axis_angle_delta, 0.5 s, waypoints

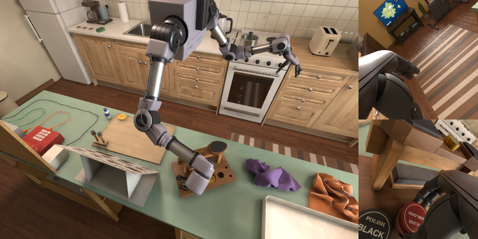R 328 -455 59, 0 0 -100, -8 100 0, 48, tips 15 14 124, 23 77 126, 5 77 126, -12 42 56, -28 40 51. L 592 425 256, 0 0 -100, -100 0 0, 96, tips 15 12 123, 26 -105 124, 5 -106 125, -16 -106 122, -40 -102 103. Base. Camera 427 -836 892, -33 61 -72, 89 46 -1

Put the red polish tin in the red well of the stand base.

right position: 0.0 0.0 -0.6; rotation: -0.08 0.06 -0.99 0.8; gripper: 3.4; thumb: 0.1 2.0 -0.3; index: -0.1 -1.0 -0.1; middle: 0.0 -1.0 -0.2; ring: 0.0 0.0 0.0; little: 0.0 0.0 0.0
left position: 0.0 0.0 0.0
base: 0.0 0.0 0.0
